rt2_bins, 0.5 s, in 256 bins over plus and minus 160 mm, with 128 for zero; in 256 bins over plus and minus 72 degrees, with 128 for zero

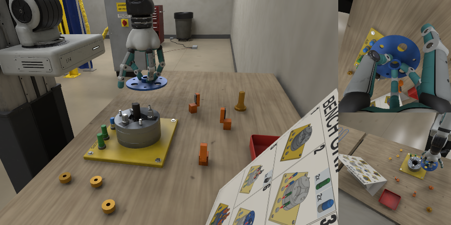R 409 -23 159, 0 -1 -100, 95 -31 0, 26, tips 0 -21 145, 90 -30 145, 12 17 146, -12 17 146, -89 -29 145. Base. Camera 626 -697 392, -19 87 -46, 98 20 -4

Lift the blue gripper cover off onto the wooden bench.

0 129 200 77 127 128 96 236 128 128 128 128 128 128 128 128 128 128 128 128 128 128 128 128 128 128
